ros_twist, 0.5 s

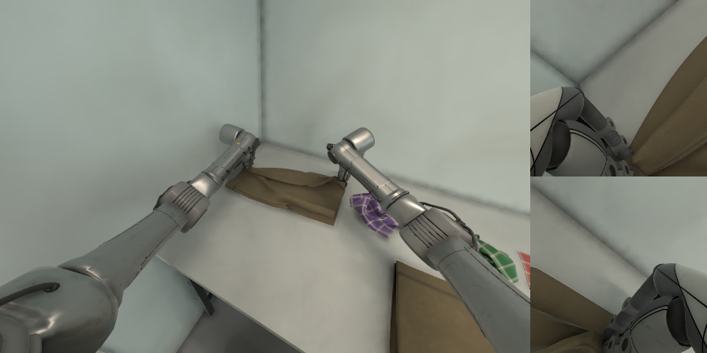R 833 -214 859, -13 4 -99, 95 -29 -14, 0, tips 17 42 135, 23 57 136, 6 58 135, -11 52 132. L 873 204 841, -1 8 -100, -96 29 4, 0, tips 17 -40 135, 24 -57 136, 5 -56 136, -11 -51 132. Base. Head 9 40. Camera 142 12 1412, 75 11 -65, 15 -99 0

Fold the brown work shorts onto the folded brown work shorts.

right_twist: {linear: {x: 0.025, y: -0.006, z: -0.046}, angular: {x: 0.01, y: 0.07, z: -0.10}}
right_gripper: {position: 0.000}
right_thumb: {thumb_x: 0.000, thumb_y: 0.000, thumb_z: 0.000}
right_index: {index_x: 0.000, index_y: 0.000, index_z: 0.000}
right_middle: {middle_x: 0.000, middle_y: 0.000, middle_z: 0.000}
right_ring: {ring_x: 0.000, ring_y: 0.000, ring_z: 0.000}
left_twist: {linear: {x: 0.005, y: 0.002, z: -0.018}, angular: {x: 0.00, y: 0.02, z: -0.02}}
left_gripper: {position: 0.000}
left_thumb: {thumb_x: 0.000, thumb_y: 0.000, thumb_z: 0.000}
left_index: {index_x: 0.000, index_y: 0.000, index_z: 0.000}
left_middle: {middle_x: 0.000, middle_y: 0.000, middle_z: 0.000}
left_ring: {ring_x: 0.000, ring_y: 0.000, ring_z: 0.000}
cmd_vel: {linear: {x: 0.000, y: 0.000}, angular: {z: 0.000}}
head: {pan: 0.00, tilt: 0.00}
